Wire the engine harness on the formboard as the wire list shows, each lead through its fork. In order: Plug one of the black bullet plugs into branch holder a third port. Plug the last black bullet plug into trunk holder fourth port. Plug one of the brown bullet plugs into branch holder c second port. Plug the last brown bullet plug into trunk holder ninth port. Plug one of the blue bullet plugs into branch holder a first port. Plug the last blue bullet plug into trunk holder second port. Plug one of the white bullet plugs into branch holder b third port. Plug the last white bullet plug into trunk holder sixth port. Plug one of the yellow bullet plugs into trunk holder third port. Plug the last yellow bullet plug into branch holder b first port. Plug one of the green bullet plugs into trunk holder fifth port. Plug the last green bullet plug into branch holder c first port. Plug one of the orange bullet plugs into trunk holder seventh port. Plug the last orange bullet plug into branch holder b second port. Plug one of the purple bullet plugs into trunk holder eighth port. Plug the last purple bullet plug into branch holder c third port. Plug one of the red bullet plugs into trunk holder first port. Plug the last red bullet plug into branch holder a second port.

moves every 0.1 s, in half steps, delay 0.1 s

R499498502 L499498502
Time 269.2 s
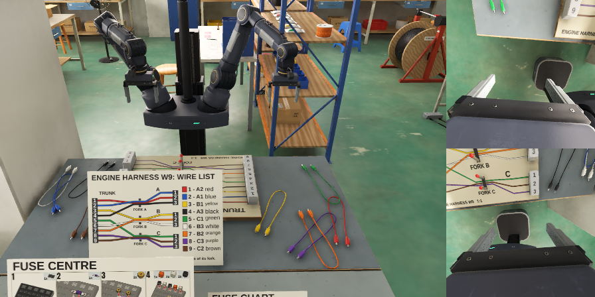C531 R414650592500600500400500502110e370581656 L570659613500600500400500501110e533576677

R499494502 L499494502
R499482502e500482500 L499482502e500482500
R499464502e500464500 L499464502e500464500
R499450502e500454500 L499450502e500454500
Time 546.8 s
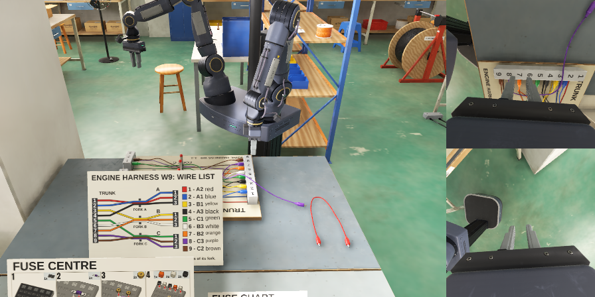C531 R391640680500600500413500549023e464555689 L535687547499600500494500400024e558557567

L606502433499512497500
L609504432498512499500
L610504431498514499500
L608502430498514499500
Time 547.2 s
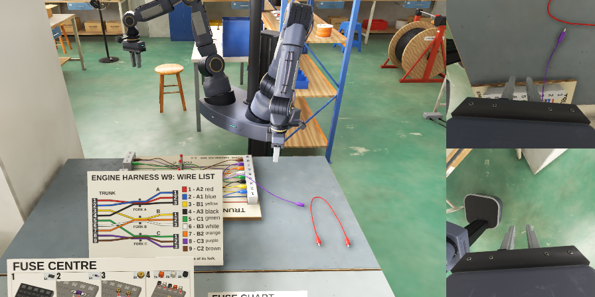C531 R391640680500600500413500549023e464555689 L559688531499600500483500401024e570559563

L606502433498514499500
L608504434501514498500
L604506436501512498500
L596512441500512500500
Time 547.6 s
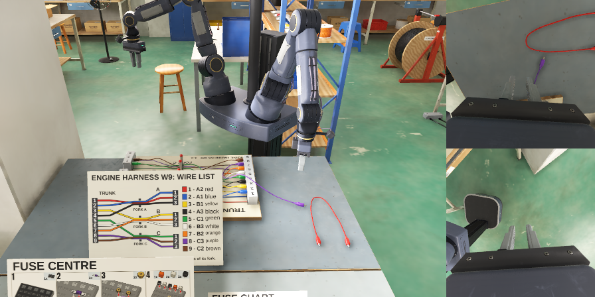C531 R391639680500600500413500549023e464555689 L579688518500600500475500403024e574562558

L580520453498510499500
L549530473498506499500
L526530488
L508516498
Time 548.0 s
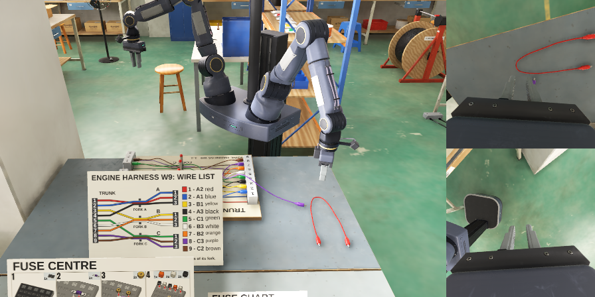C531 R391639680500600500413500549023e464555689 L595692508500600500469500405024e578569549

hold
hold
hold
hold
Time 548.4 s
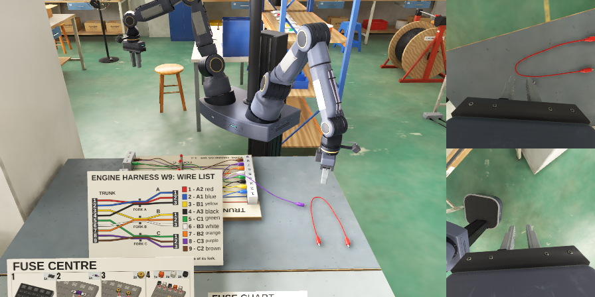C531 R391639680500600500413500549023e464555689 L596695508500600500468500405024e579571548

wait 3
B502499500
L501500503 B512494501
B526486502
B539480503
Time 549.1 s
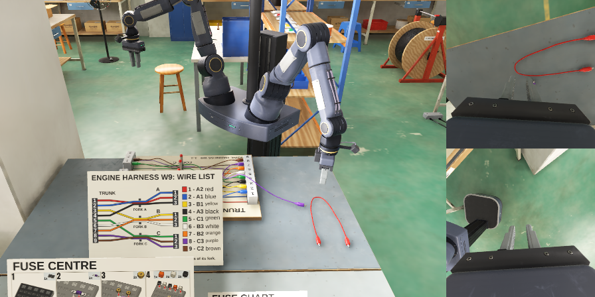C531 R387639679499600499413499549023e459555688 L592695507500600500469500405024e573571546

B543478503
B541479503
B530485502
B515493501
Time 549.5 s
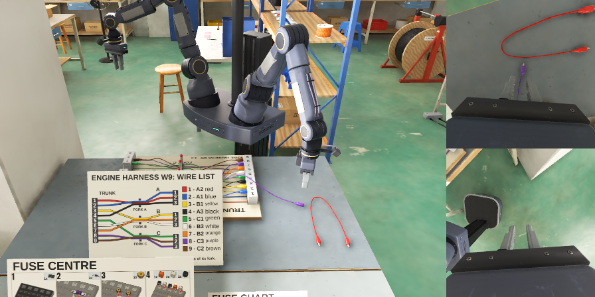C531 R368640671500600500413500549023e444555682 L575695501501600500469500405024e560571542

hold
hold
hold
L495498497500502500500
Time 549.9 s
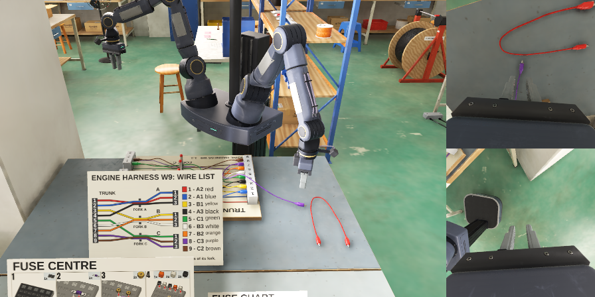C531 R368639671500600500413500549023e441555681 L575695501500600500470500405024e556571540

hold
hold
L502500504
hold
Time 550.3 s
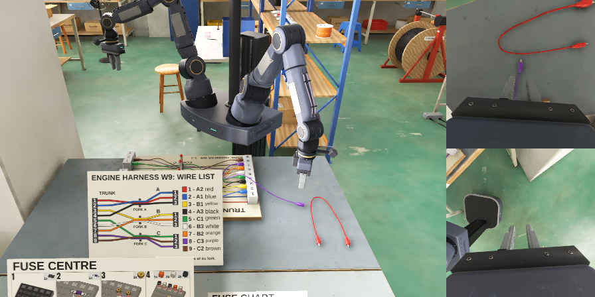C531 R367639671500600500413500548023e440555681 L574695501500600500469500405024e556571540

hold
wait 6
L502528501500502500500
L503556499500506500500
L503572499500508500500
